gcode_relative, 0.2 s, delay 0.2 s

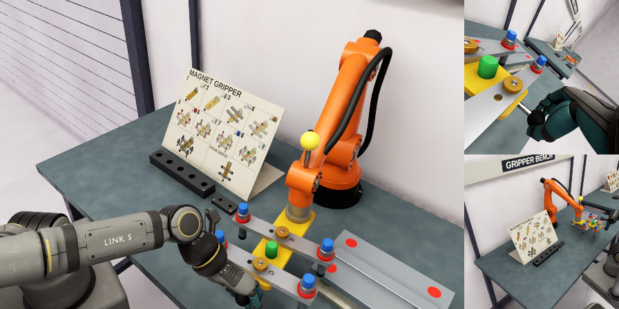R 353 -280 137, 14 7 -99, 41 -91 0, 26, tips 13 19 105, 18 58 106, 3 56 106. Base. Camera 105 -602 782, 45 67 -60, 83 -55 1

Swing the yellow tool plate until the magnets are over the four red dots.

G91 G1 X0.0 Y0.0 Z0.0 A0.0 B0.0 C0.0 S6.0
M100 (thumb) -0.2 -3.1 0.2
M100 (index) -0.1 -1.5 0.2
M100 (middle) 0.6 -3.3 0.3
